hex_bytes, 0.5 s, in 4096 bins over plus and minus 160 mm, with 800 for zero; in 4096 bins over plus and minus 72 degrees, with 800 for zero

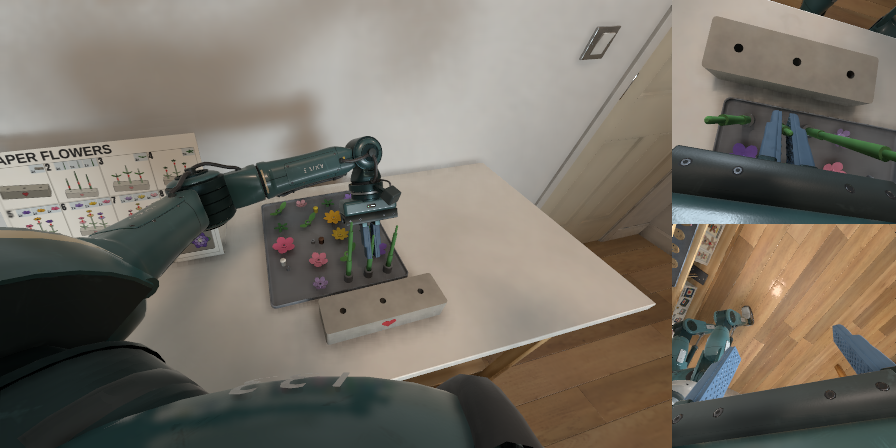R 575 206 -139, 0 100 0, 90 0 -44, 110. L 79 440 367, 13 87 -48, -97 0 -25, 7. Base. Head 26 44. Camera 1355, 0 70 72, 100 0 0

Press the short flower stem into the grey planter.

8008008008008008000008677FB749800800800FF2800800800800800
